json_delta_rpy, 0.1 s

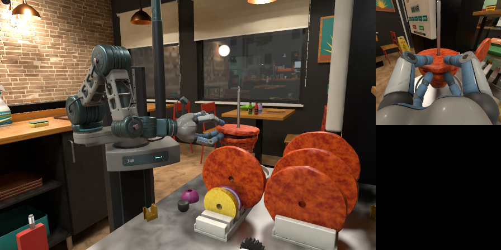R 300 292 196, 3 100 -9, 70 -9 -71, 43, tips 0 -30 157, 30 0 157, 0 32 157, -33 0 157. Base. Camera 1122 -96 382, -93 31 -19, 32 95 -3

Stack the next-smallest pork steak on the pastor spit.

{"arm": {"position": {"x": 3.6, "y": -9.9, "z": 2.5}, "rotation": {"roll": -0.5, "pitch": -0.3, "yaw": 0.4}}}
